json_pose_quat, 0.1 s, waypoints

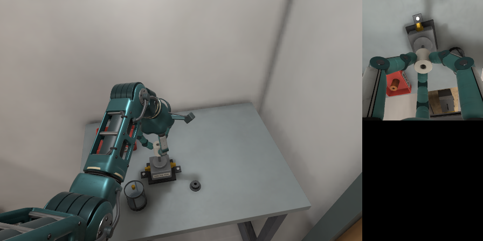R 463 -342 140, 1 0 -100, -47 88 0, 24, tips 0 -19 152, 18 10 152, -17 10 152. Base. Camera 13 -185 716, 63 -33 -71, -47 -88 -1
{"arm": {"position": [0.463, -0.342, 0.140], "rotation": [0.003, -0.240, 0.971, 0.001], "gripper": 0.024, "thumb": [0.000, -0.019, 0.152], "index": [0.018, 0.010, 0.152], "middle": [-0.017, 0.010, 0.152]}, "base": [0.000, 0.000, 0.000]}

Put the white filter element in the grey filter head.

{"arm": {"position": [0.463, -0.343, 0.140], "rotation": [0.005, -0.239, 0.971, 0.002], "gripper": 0.008, "thumb": [0.000, -0.005, 0.145], "index": [-0.002, -0.001, 0.140], "middle": [0.004, 0.000, 0.140]}}
